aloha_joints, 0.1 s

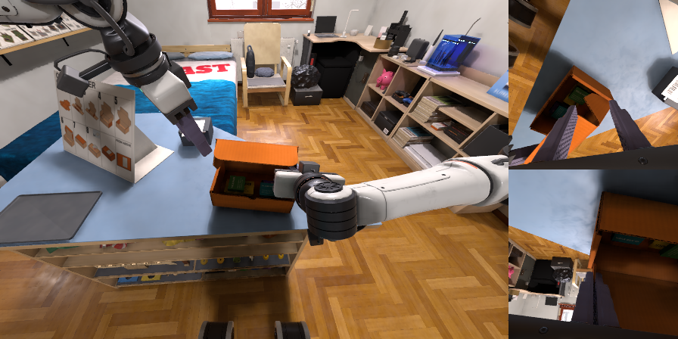R joints 82 34 -97 135 -158 99 103, 489 -108 119, 83 -2 -55, 5 100 4, 2. L joints 129 40 -111 108 -70 73 15, 472 130 227, 26 -15 -95, 74 67 9, 55. Torso joints 260. Base. Head 0 46. Camera 150 1 470, 69 0 -72, 0 -100 0
[2.255, 0.693, -1.931, 1.878, -1.216, 1.267, 0.259, 0.43, 1.431, 0.599, -1.694, 2.354, -2.757, 1.722, 1.796, 0.02, 0.260, 0.000, 0.000, 0.000, 0.001, 0.804]

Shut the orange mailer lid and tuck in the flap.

[2.208, 0.559, -1.891, 1.675, -1.103, 1.383, -0.061, 0.45, 1.430, 0.602, -1.692, 2.346, -2.749, 1.717, 1.794, 0.00, 0.260, 0.000, 0.000, 0.000, 0.002, 0.804]
